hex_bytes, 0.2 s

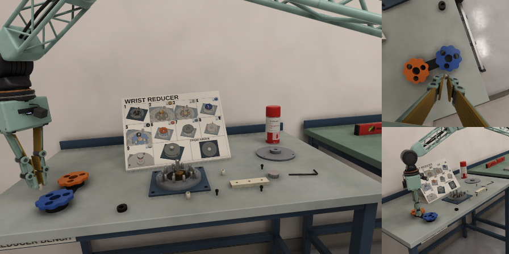R -478 289 625, -1 100 0, -41 0 -91, 12. Base. Camera 367, -2 25 97, 100 6 0

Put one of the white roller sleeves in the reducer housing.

9527126D8801807759FFF800800800
